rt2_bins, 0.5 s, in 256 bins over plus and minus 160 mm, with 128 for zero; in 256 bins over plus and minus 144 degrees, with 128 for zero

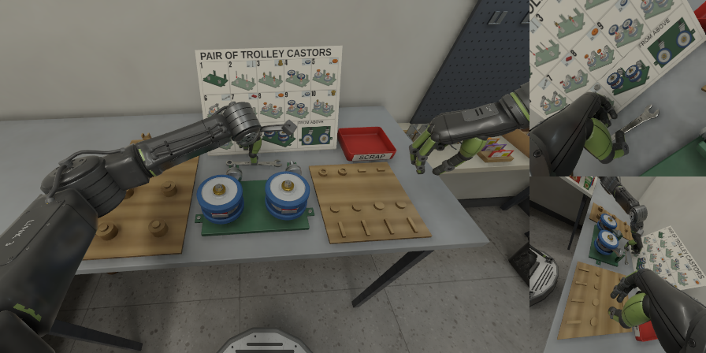R 417 -334 164, 0 0 -100, 34 94 1, 15, tips 15 32 124, 24 61 126, 6 62 125, -10 40 66, -21 39 60. L 596 27 26, 1 -1 -100, -100 2 -1, 13, tips 18 -27 106, 17 -67 107, 6 -44 75, -10 -40 66, -22 -39 59. Base. Head 0 48. Camera 102 -3 490, 67 0 -75, 0 -100 0

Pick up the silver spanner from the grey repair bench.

0 127 124 129 128 128 131 216 128 128 128 128 128 128 128 128 128 128 128 128 128 128 128 128 127 119 128 128 128 220 128 128 128 128 128 128 128 128 128 128 128 128 128 128 128 128 128 128 128 128
